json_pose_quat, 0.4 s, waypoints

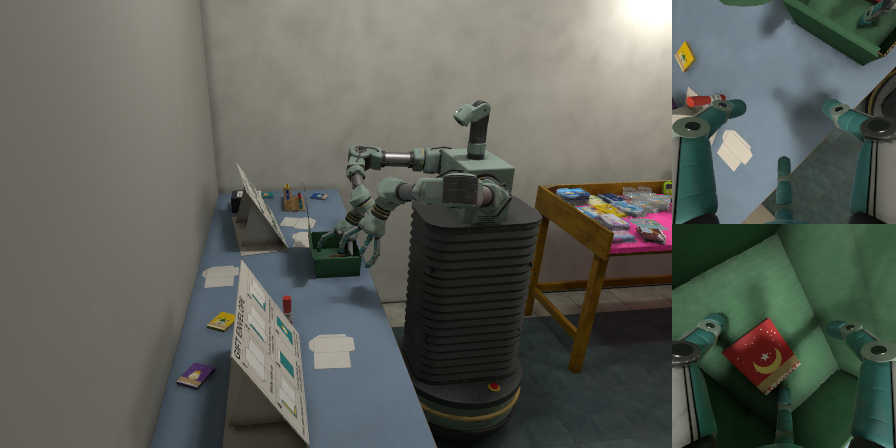R 547 -7 33, 44 -1 -90, 42 -88 22, 122, tips 0 -78 146, 53 31 147, -59 35 146. L 503 242 156, 44 0 -90, -45 -87 -22, 95, tips 0 56 147, 48 -28 147, -48 -28 147. Base. Camera 776 1685 896, -13 -91 -40, -99 14 0
{"right": {"position": [0.547, -0.007, 0.033], "rotation": [0.062, 0.945, 0.237, 0.218], "gripper": 0.122, "thumb": [0.000, -0.078, 0.146], "index": [0.053, 0.031, 0.147], "middle": [-0.059, 0.035, 0.146]}, "left": {"position": [0.503, 0.242, 0.156], "rotation": [0.057, -0.941, 0.251, -0.218], "gripper": 0.095, "thumb": [0.000, 0.056, 0.147], "index": [0.048, -0.028, 0.147], "middle": [-0.048, -0.028, 0.147]}, "base": [0.000, 0.000, 0.000]}

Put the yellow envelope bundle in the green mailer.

{"right": {"position": [0.543, -0.013, 0.122], "rotation": [0.063, 0.945, 0.237, 0.218], "gripper": 0.108, "thumb": [0.000, -0.063, 0.147], "index": [0.053, 0.032, 0.147], "middle": [-0.054, 0.031, 0.146]}, "left": {"rotation": [0.058, -0.941, 0.251, -0.218], "gripper": 0.096}}
